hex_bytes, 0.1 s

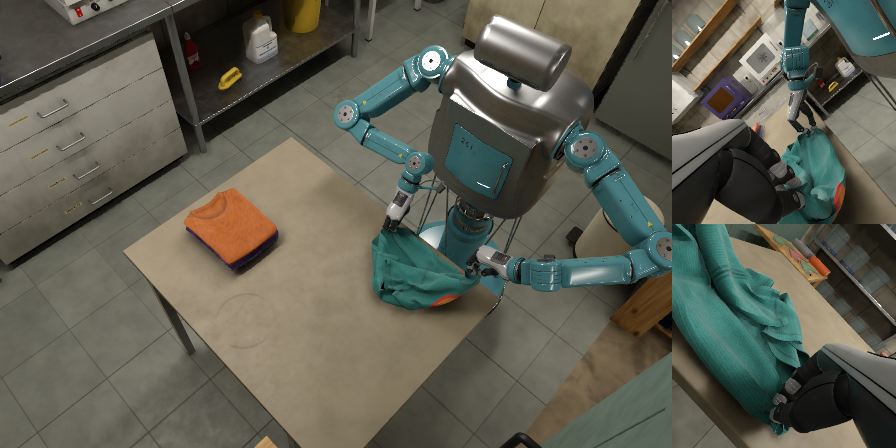R 219 1364 951, 0 100 0, -63 0 -78, 0, tips 13 44 124, 18 56 125, 3 54 125. L 405 1230 724, -21 96 17, 75 27 -61, 0, tips 15 -32 124, 21 -47 124, 3 -44 124. Base. Camera 1381, 2 82 57, 100 -2 0

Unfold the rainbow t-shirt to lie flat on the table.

7ED8047B37DD7F5822FFF8008008008008008008008008007EE7FB7E7800800800FFF800800800800800800800800800800800800
